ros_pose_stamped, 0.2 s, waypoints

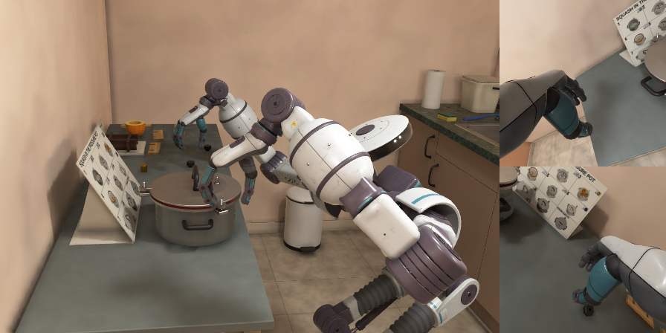R 503 -733 135, 0 1 -100, 100 -5 0, 58, tips 21 19 153, 34 97 155, 9 98 155. L 701 117 278, 0 0 -100, -97 26 0, 55, tips 21 -20 153, 33 -96 154, 9 -96 154. Base. Camera 1144 1121 762, -41 -84 -34, -90 43 4
right_pose: {position: {x: 0.5028, y: -0.7325, z: 0.1351}, orientation: {x: -0.723, y: -0.691, z: -0.002, w: 0.003}}
right_gripper: {position: 0.0581}
right_thumb: {thumb_x: 0.0214, thumb_y: 0.0188, thumb_z: 0.1532}
right_index: {index_x: 0.0341, index_y: 0.0970, index_z: 0.1547}
right_middle: {middle_x: 0.0095, middle_y: 0.0977, middle_z: 0.1545}
left_pose: {position: {x: 0.7006, y: 0.1172, z: 0.2784}, orientation: {x: 0.610, y: -0.793, z: 0.000, w: 0.001}}
left_gripper: {position: 0.0554}
left_thumb: {thumb_x: 0.0210, thumb_y: -0.0200, thumb_z: 0.1531}
left_index: {index_x: 0.0334, index_y: -0.0955, index_z: 0.1543}
left_middle: {middle_x: 0.0093, middle_y: -0.0960, middle_z: 0.1543}
base: {forward: 0.0000, left: 0.0000, turn_left: 0.000}

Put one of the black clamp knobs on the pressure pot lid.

right_pose: {position: {x: 0.4858, y: -0.7821, z: 0.1211}, orientation: {x: -0.714, y: -0.700, z: 0.002, w: -0.001}}
right_gripper: {position: 0.0585}
right_thumb: {thumb_x: 0.0215, thumb_y: 0.0183, thumb_z: 0.1532}
right_index: {index_x: 0.0341, index_y: 0.0971, index_z: 0.1547}
right_middle: {middle_x: 0.0094, middle_y: 0.0978, middle_z: 0.1545}
left_pose: {position: {x: 0.7003, y: 0.1173, z: 0.2785}, orientation: {x: 0.610, y: -0.793, z: 0.000, w: 0.001}}
left_gripper: {position: 0.0555}
left_thumb: {thumb_x: 0.0211, thumb_y: -0.0197, thumb_z: 0.1532}
left_index: {index_x: 0.0334, index_y: -0.0956, index_z: 0.1543}
left_middle: {middle_x: 0.0093, middle_y: -0.0961, middle_z: 0.1543}
base: {forward: 0.0001, left: 0.0000, turn_left: 0.000}
